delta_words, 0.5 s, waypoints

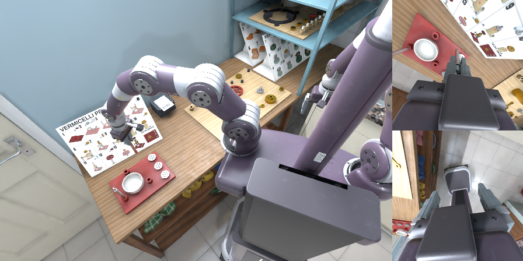R 427 704 584, 0 100 0, 91 0 -42, 94. L -402 750 539, -11 99 5, 38 0 93, 13. Base. Camera 948, -9 79 60, 99 12 0

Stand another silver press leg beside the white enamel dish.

R near 1 L left 60 down 30 near 72 ccw 5 close 7 B500500500
